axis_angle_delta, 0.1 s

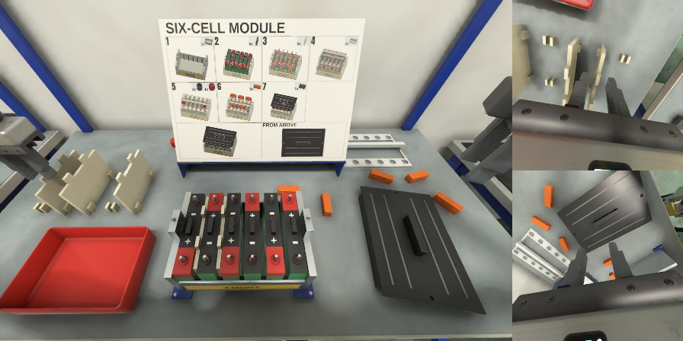R 320 -320 216, 0 0 -100, -90 44 0, 36. L 390 447 114, 0 1 -100, -1 100 1, 28. Base. Head 0 49. Camera 118 0 432, 66 0 -75, 0 -100 0

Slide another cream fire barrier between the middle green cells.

right position: 0.0 0.0 0.0
left position: 0.0 0.0 -0.8; rotation: -0.66 -0.75 0.04 0.1
base: 0.0 0.0 0.0
